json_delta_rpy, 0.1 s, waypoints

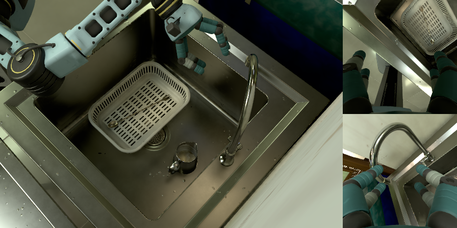R 637 -386 549, 66 -54 -52, -72 -26 -64, 55, tips 19 -36 131, 19 35 131, -19 36 131, -19 -35 131. L 404 -80 402, 0 0 -100, 0 -100 0, 112, tips 19 66 131, 19 -66 131, -19 -66 131, -19 66 131. Camera 516 -862 1263, 3 42 -91, 100 -3 2

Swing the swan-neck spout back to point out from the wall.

{"right": {"position": {"x": 16.1, "y": 4.4, "z": 12.1}, "rotation": {"roll": -0.5, "pitch": -0.6, "yaw": 0.5}, "thumb": {"thumb_x": 0.0, "thumb_y": -0.1, "thumb_z": 0.0}, "index": {"index_x": 0.0, "index_y": 0.3, "index_z": 0.0}, "middle": {"middle_x": 0.0, "middle_y": 0.3, "middle_z": 0.0}, "ring": {"ring_x": 0.0, "ring_y": -0.3, "ring_z": 0.0}}, "left": {"position": {"x": -0.3, "y": 0.4, "z": -0.1}}}
